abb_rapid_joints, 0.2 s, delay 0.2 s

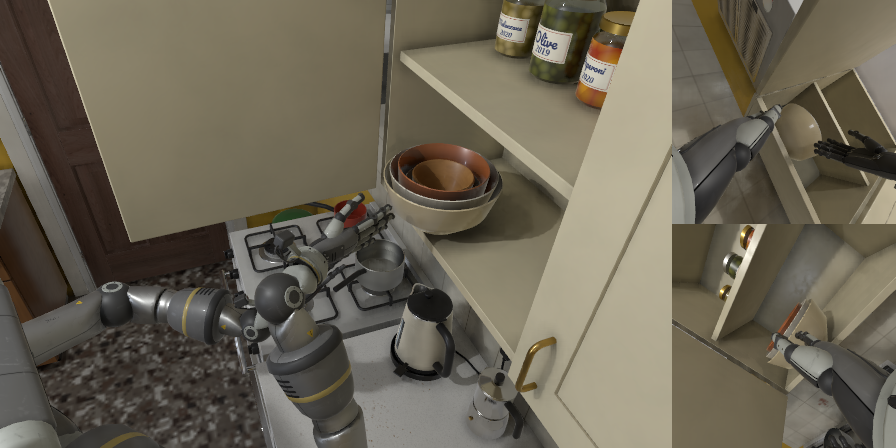R joints 62 51 -14 123 27 -77 133, 541 -293 689, 85 51 14, 52 -85 -6, 41, tips 57 74 72, 29 122 78, 4 132 82, -19 123 81, -41 104 69. L joints 76 -2 -89 74 -83 -47 -109, 525 -270 522, -20 -78 59, -95 1 -31, 25, tips 47 -87 62, 23 -120 82, 4 -129 85, -15 -121 82, -34 -103 72. Torso joints 407. Camera -68 -594 1192, 70 35 -62, 44 -90 0
T_ROB_R: MoveAbsJ [62.4,51.2,-13.7,123.0,27.2,-77.2,133.2], vmax, fine, tool0;
T_ROB_R: g_MoveTo 40.9;
T_ROB_R: Set_thumb [57.4,73.6,72.4];
T_ROB_R: Set_index [29.1,122.5,78.1];
T_ROB_R: Set_middle [4.2,131.8,82.2];
T_ROB_R: Set_ring [-19.1,122.5,80.9];
T_ROB_R: Set_little [-41.4,104.1,68.7];
T_ROB_L: MoveAbsJ [76.2,-2.3,-89.0,74.2,-83.2,-47.2,-109.2], vmax, fine, tool0;
T_ROB_L: g_MoveTo 24.9;
T_ROB_L: Set_thumb [46.7,-87.2,62.1];
T_ROB_L: Set_index [22.6,-120.4,81.6];
T_ROB_L: Set_middle [3.6,-128.9,85.3];
T_ROB_L: Set_ring [-15.2,-121.5,81.9];
T_ROB_L: Set_little [-33.7,-103.0,71.5];
Set_torso [406.5];

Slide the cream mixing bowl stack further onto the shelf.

T_ROB_R: MoveAbsJ [62.9,47.5,-16.5,116.6,22.8,-70.8,131.8], vmax, fine, tool0;
T_ROB_R: Set_thumb [57.5,73.5,72.5];
T_ROB_R: Set_index [29.2,122.5,78.0];
T_ROB_R: Set_middle [4.1,131.8,82.5];
T_ROB_R: Set_ring [-19.2,124.1,78.5];
T_ROB_R: Set_little [-41.6,104.4,68.7];
T_ROB_L: MoveAbsJ [76.3,-2.5,-89.1,73.8,-83.3,-47.1,-108.9], vmax, fine, tool0;
T_ROB_L: Set_thumb [46.8,-87.1,62.1];
T_ROB_L: Set_index [22.0,-120.4,81.4];
T_ROB_L: Set_middle [3.7,-128.1,85.6];
T_ROB_L: Set_ring [-15.3,-121.3,82.4];
T_ROB_L: Set_little [-33.6,-102.9,71.6];
